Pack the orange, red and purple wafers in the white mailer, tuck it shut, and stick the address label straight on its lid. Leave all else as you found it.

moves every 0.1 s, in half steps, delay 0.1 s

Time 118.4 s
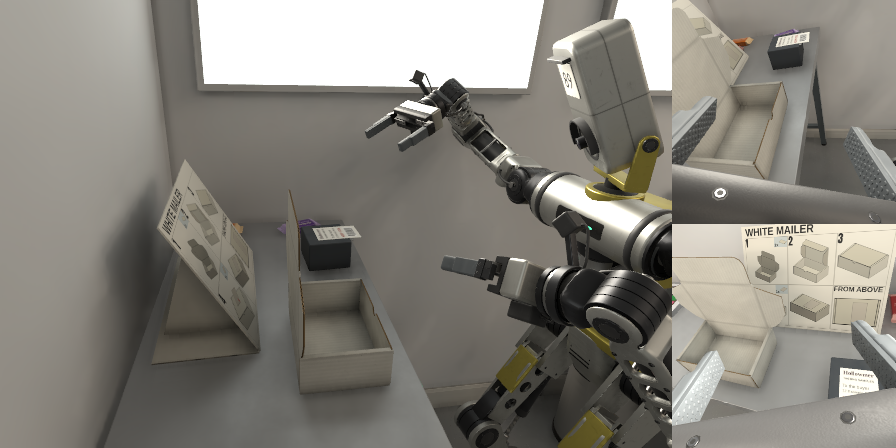C523 R531552502423542453446497584110e604560586 L557578398458532585586543526110e627615352

hold
R500494500 L500494500
R500480500e500482500 L500482500e500482500
R500464500e500464500 L500464500e500464500
R500452500e500452500 L500450500e498452500
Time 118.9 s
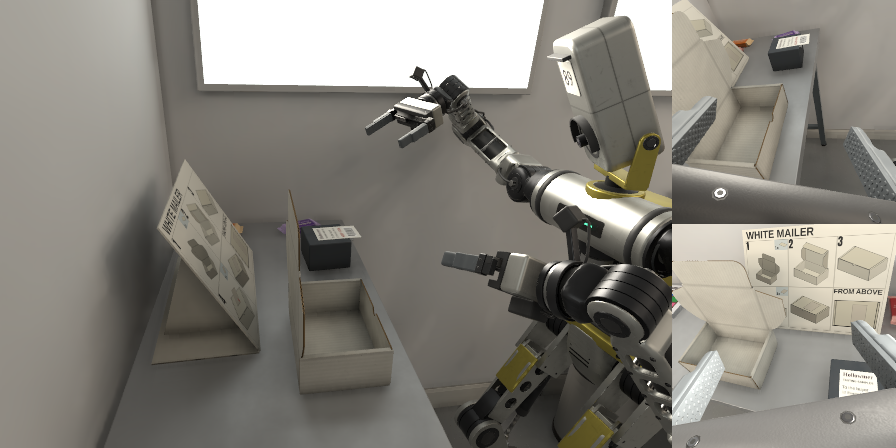C523 R531549502423542453446497584110e604559586 L557575398458532585586543526110e627614352

R500448500e502448498 L500446500e496450499
R500452500e502452498 L500452500e498454500
R500458500e500460500 L500460500e500458500
R500470500e498468502 L500470500e506466501
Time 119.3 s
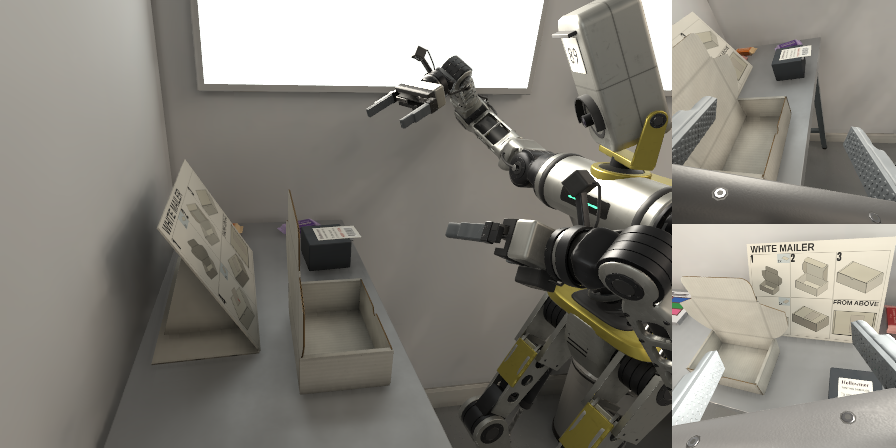C523 R531539502423542453446497584110e604548585 L557565398458532585586543526110e626604352

R500484500e497482504 L500484500e506478501
hold
hold
hold
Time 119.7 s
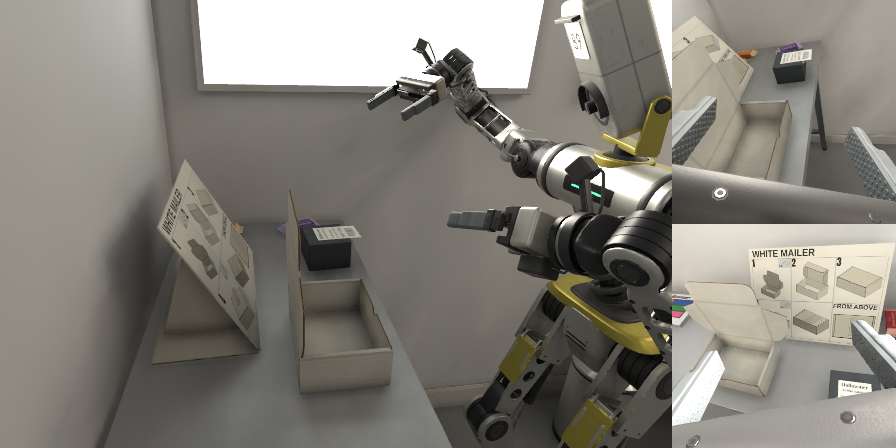C523 R531536502423542452446497584110e604544586 L557562398458532585586543526110e627599352

hold
hold
R495500507500502500500
R481502527500506500500
R462508557498514498500
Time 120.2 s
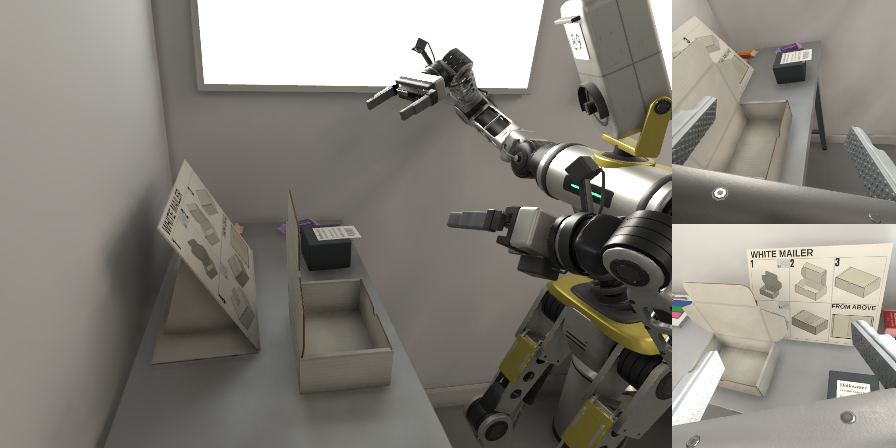C523 R531536503422542453447497585110e604544586 L557562398458532585586543526110e627599352

R443518586497522493500e498542510
R431532610498526489500e498552510
R425554624500528486500e491564507
R423582625502528478500e484570501
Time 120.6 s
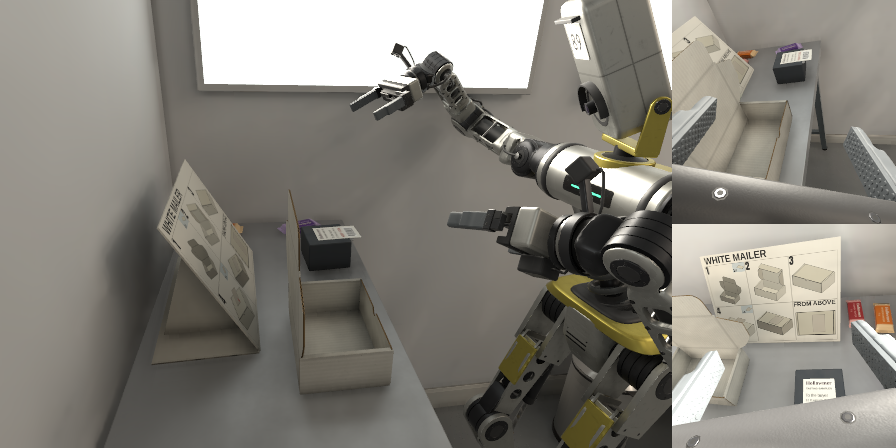C523 R518541523418546465461501592110e603553588 L557562398458531585586543526110e627599352

R426608618505524472500e473576494 Le502498498
R435630599507520467500e468576487
R446638570510514465500e459572477
R458638546512508463500e458558473
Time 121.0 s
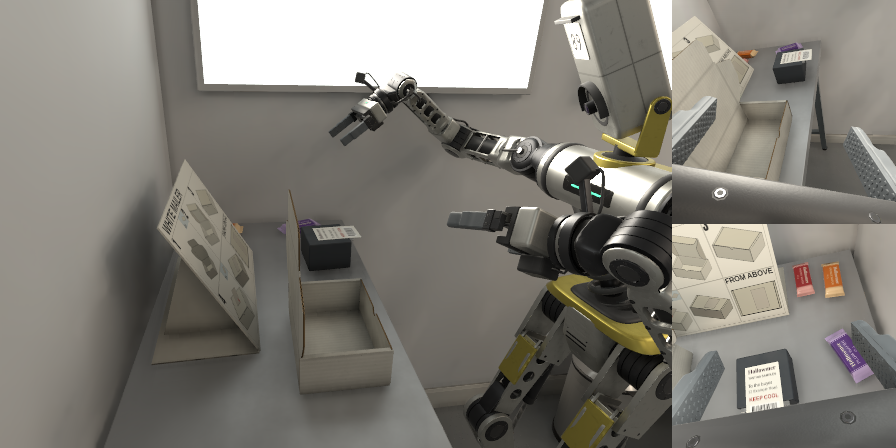C523 R504565546425563479476504597110e598569586 L557562398458532585586543526110e628599352

R468626523512502465500e456550469
R478606509513498470500e460540469
R486582498512496478500
R493554495509496485500
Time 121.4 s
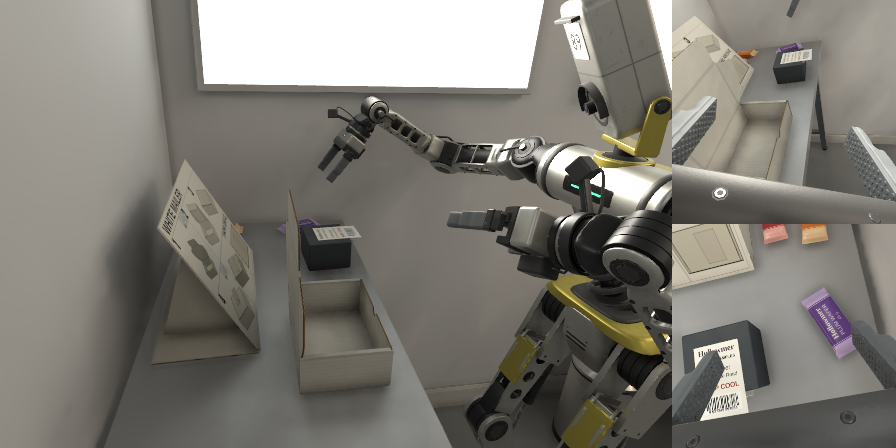C523 R497590550442580486477501597110e589580580 L557562398458532585586543526110e628599352

R496526497504498490500
R498508500
hold
hold
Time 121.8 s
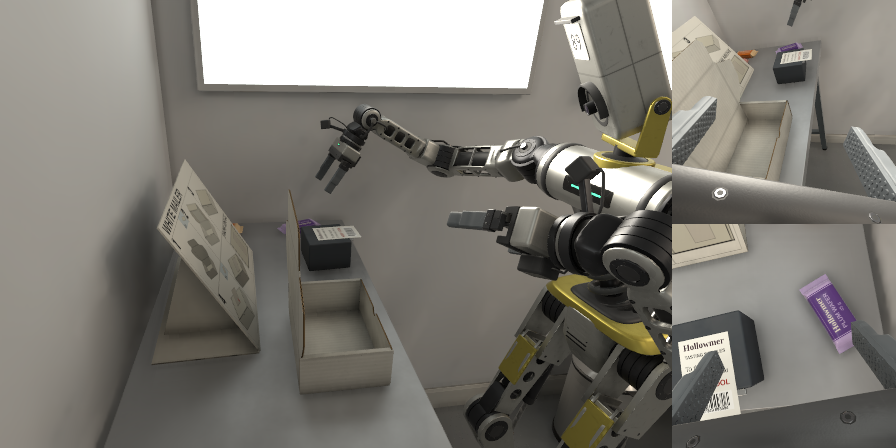C523 R496595550447584487476500597110e586582578 L557562398458532585586543526110e627599352

hold
R479506505500502498460 L510516491497494491500
R454512509502504498460 L521532483495486483500
R431518511503504496460 L529546474491482478500
R419522515501506494500 L533552471490480474500
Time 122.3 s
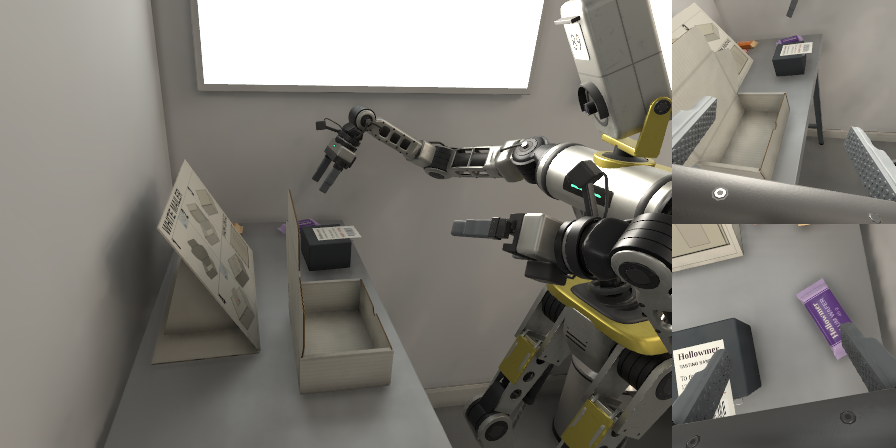C523 R494596551448584487477500597093e582583575 L558564397457534583587540528110e631599350

R412522516501506494500 L535554471490478472500
R418522517503506496500 L537554472490478472500
R435516514502506498500 L537554470488478472500e557492487
R454512511502504498500 L537552470488478472500
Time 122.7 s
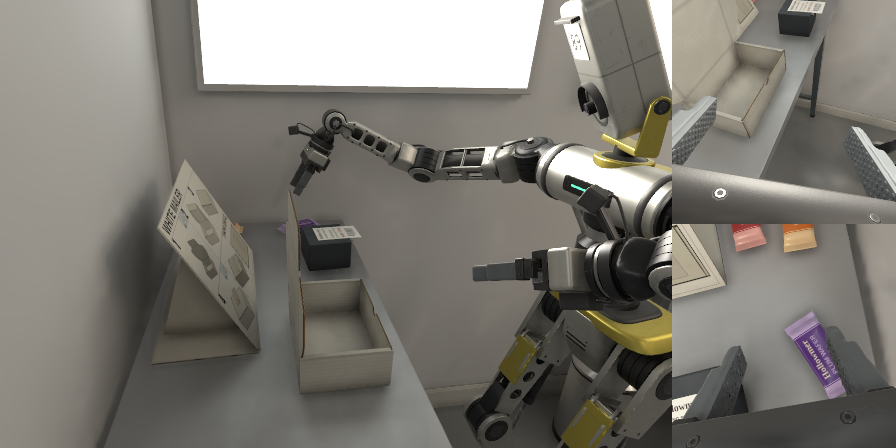C523 R475601554451587490481500598069e568581561 L566576390452550572588524541110e645598346

R475506506 L539552470490478472500
L539554470490480472500
L539552470490480472500
L537550472490480472500
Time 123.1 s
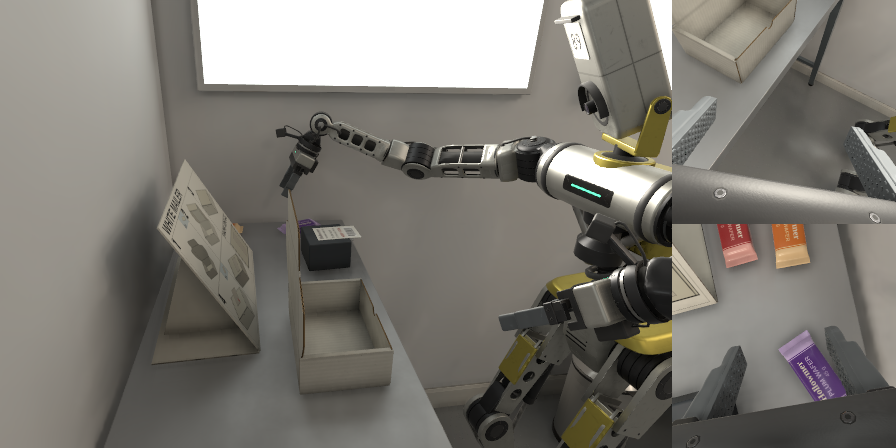C523 R469603556452588492483500598069e563577555 L573586385453563561584512553110e657596343

L530542477492482476500
L523530483493488483500
L512516490495494491500
L505506497
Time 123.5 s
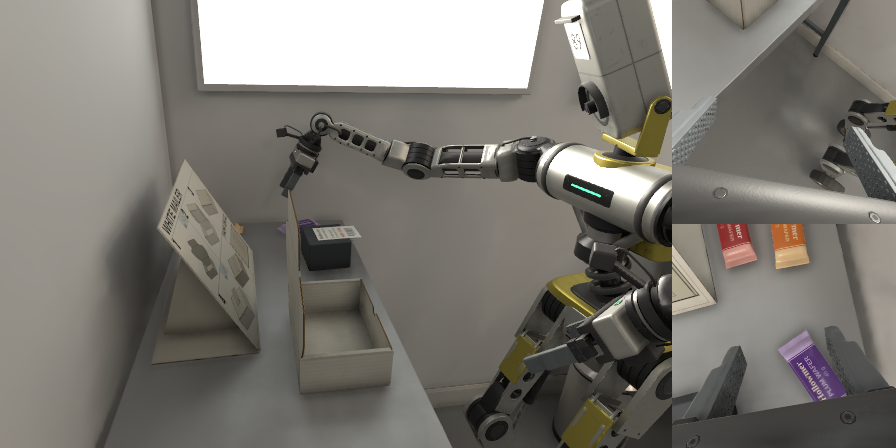C523 R469603556452587492483500599069e563577555 L581596379458576550577501564110e665593342

hold
hold
B501500500
B508500499
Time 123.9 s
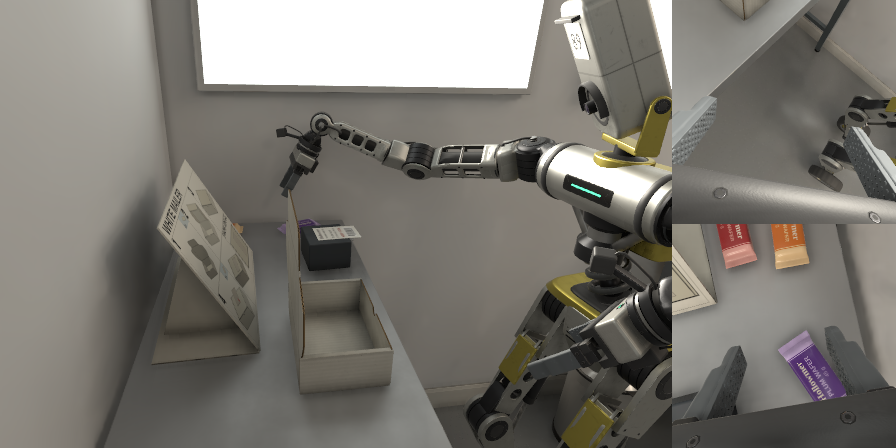C523 R469603556452587492483500599069e563577555 L581597378459577549576500564110e665592342

R498500500 B520500496
B535500494
B548500492
B556499490
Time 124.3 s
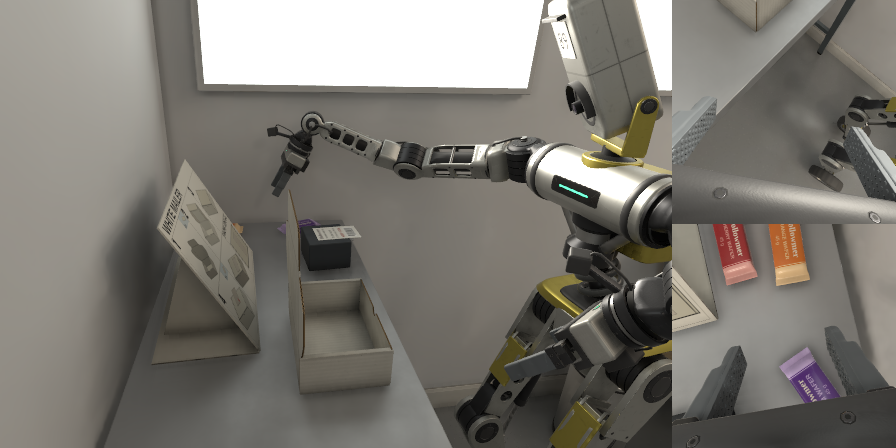C523 R460602555452587492484500599069e557577554 L571597376459577549577500564110e657592340

B560499489
B560499489
B557500490
B549500491
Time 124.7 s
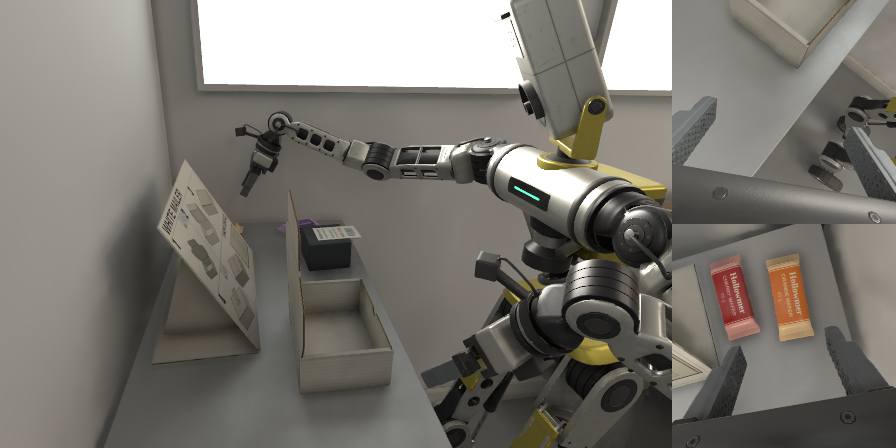C523 R441603555452587494487500599069e535577550 L546597373461577551579500561110e629592334

B537500494
B523500496
hold
hold
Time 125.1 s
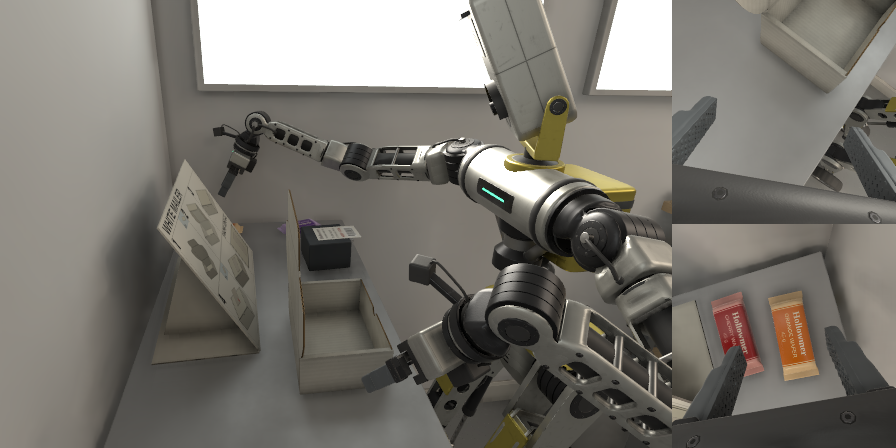C523 R426603554452587495489500599069e521577548 L527597370462577552580500560110e610592329

hold
hold
hold
hold
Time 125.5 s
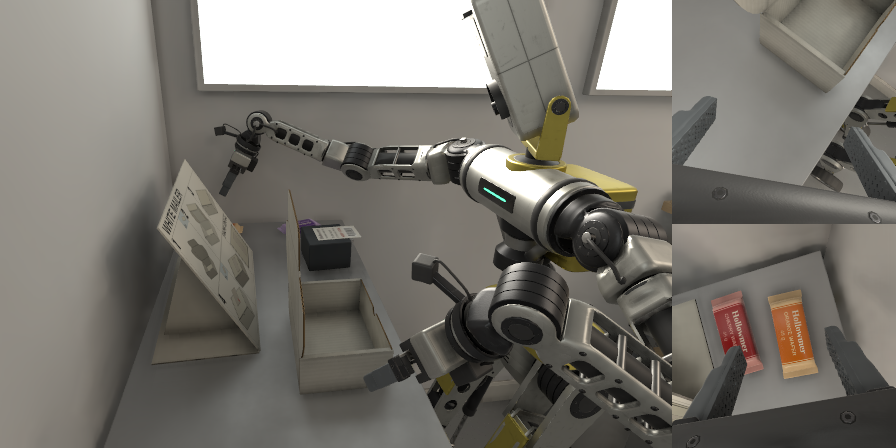C523 R426603555452587495489500599069e521577548 L528597370462577551580500560110e610592329

hold
R500522500
R498546500
R498562502
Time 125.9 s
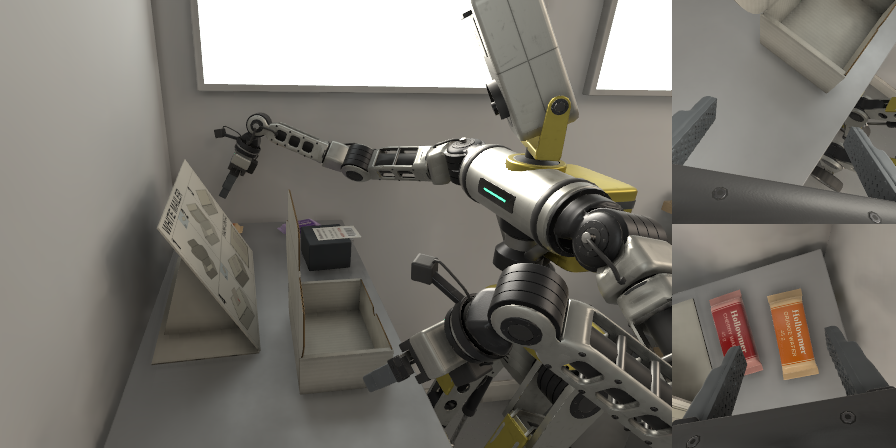C523 R426606554452587495489500599069e521578548 L528597370462577551580500560110e610592329

R498568502
R500570502
R500568500500502500500
R500562502
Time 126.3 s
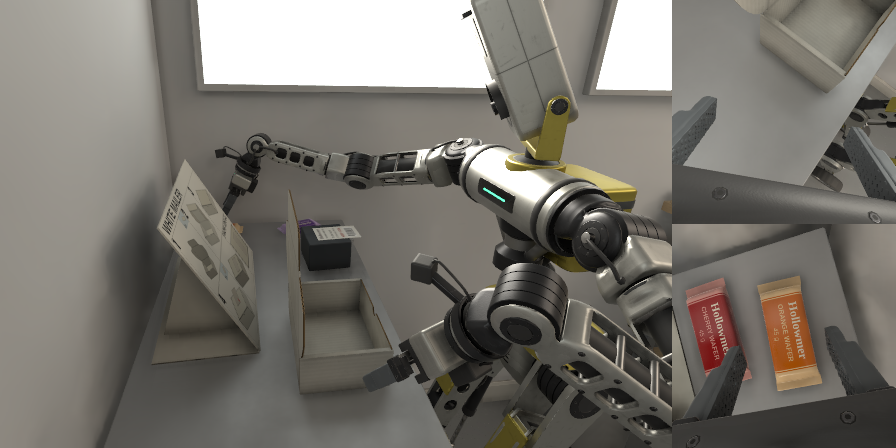C523 R426620555452587495489500599069e523584548 L528597370462577551580500560110e610592329

R498554500
R498544500
R500536500
R500520500
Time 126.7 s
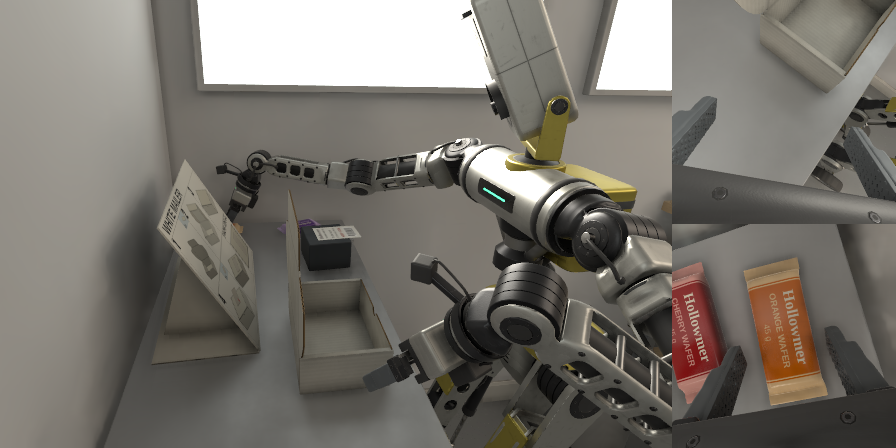C523 R426631555452587495490500599069e523588547 L528597370462577551580500560110e610592329

hold
hold
hold
R500504500500500500475
R500506500
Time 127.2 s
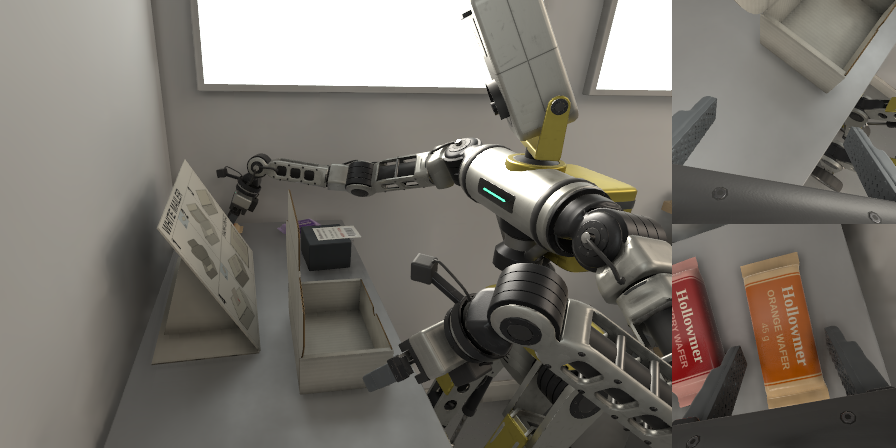C523 R426632555452587495490500599069e524589547 L528597370462577551580500560110e610592329

hold
R502502500
R506484501
R512462502500500498494
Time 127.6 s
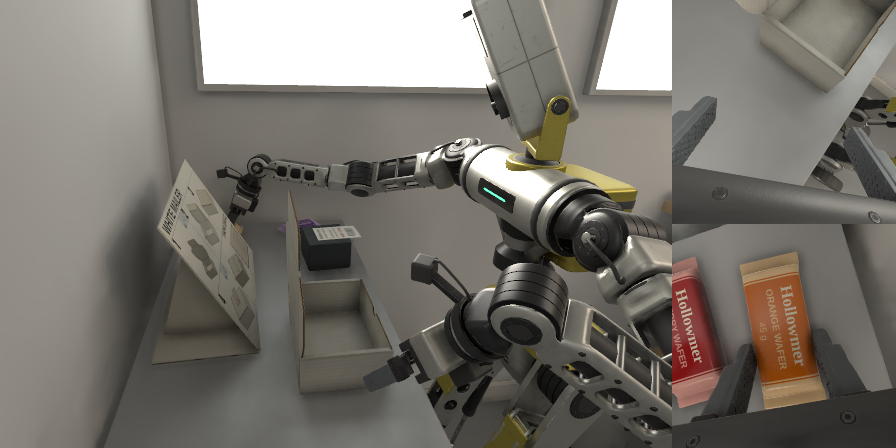C523 R426633555451587495490500599049e524589547 L528597370462577551580500560110e610592329

R522440504
R532430503
R536430504
R532434503e520492526
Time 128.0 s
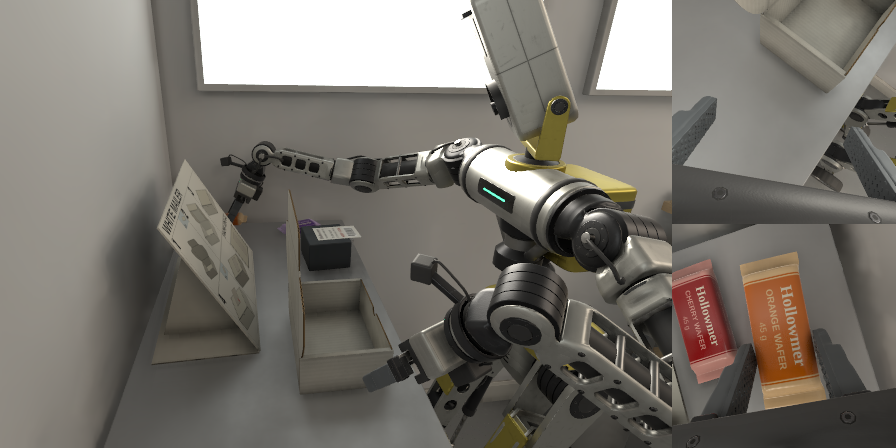C523 R430622555452588496490499599049e527587553 L528597370462577551580500560110e610592329

R526446502498500500500
R520460503
R510478502
R502492500
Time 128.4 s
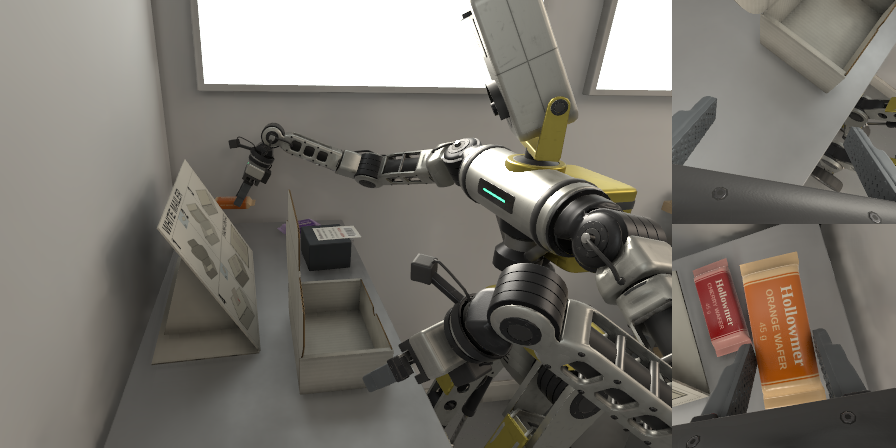C523 R436610556452588495490500599049e531585557 L528597370462577551580500560110e610593329

hold
hold
B498500500
B490500500
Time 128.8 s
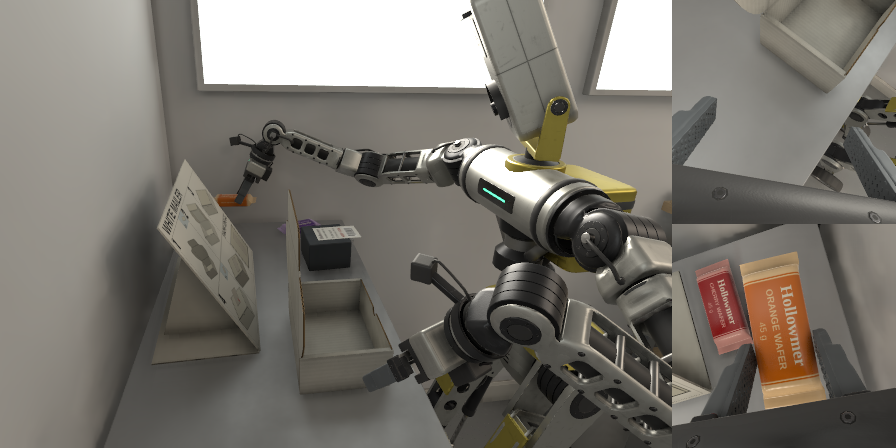C523 R436609556452588495490500599049e531585558 L528597370462577551580500560110e610593329

B475500500
B460500500
B452500499
B453500499
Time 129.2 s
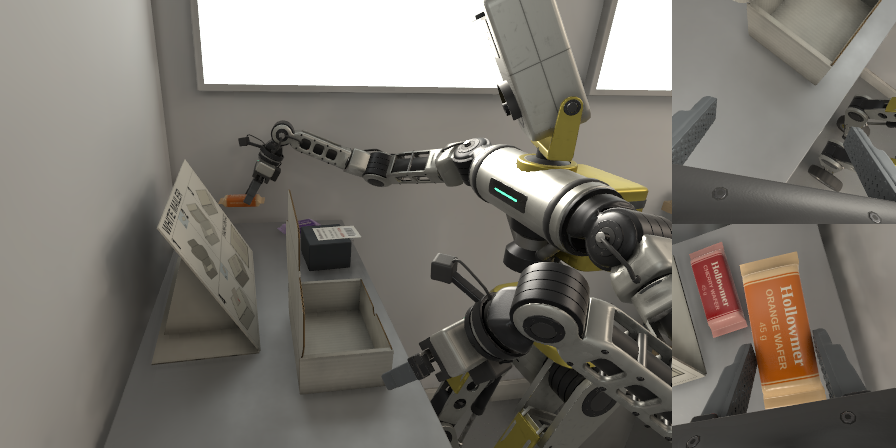C523 R442610557452588495490500599049e540585559 L534597372462577552580500560110e619593331

B463500500
B480500500
hold
hold
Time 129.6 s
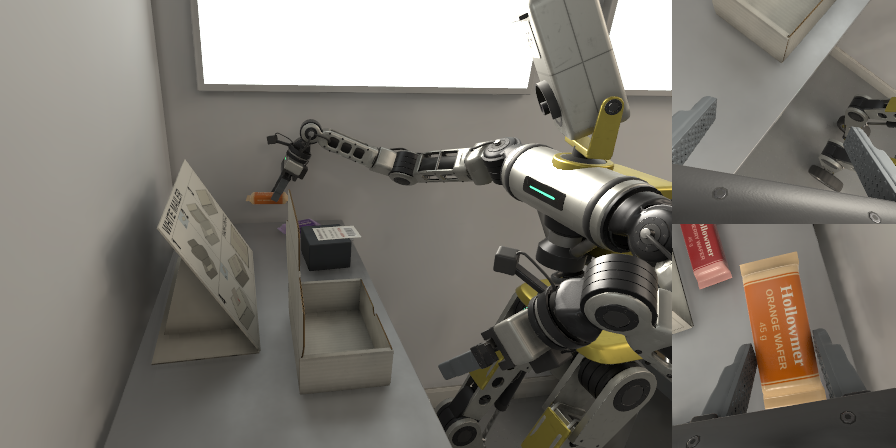C523 R462609562452587495490500599049e556585563 L553597376461577551580501560110e634593335

hold
hold
hold
hold
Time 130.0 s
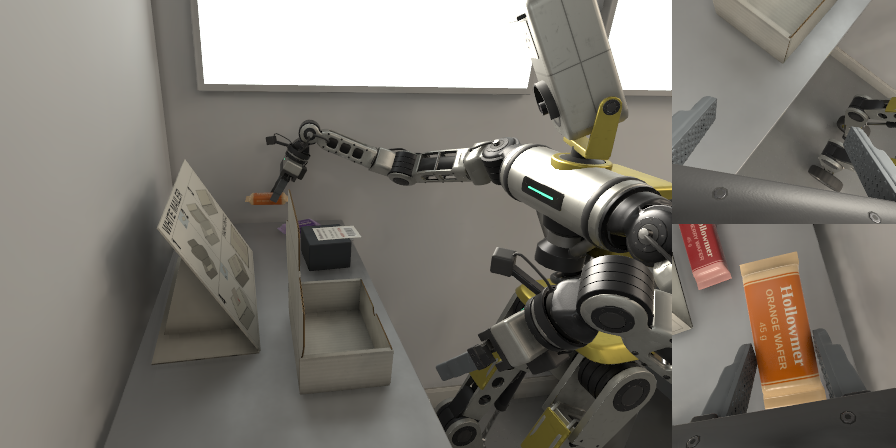C523 R460609562452588495490500600049e555585563 L552597376462577552580500560110e633593335

R514496476500498500500
R529492448500494500500
R543490424500492502500
R549488409498490502500
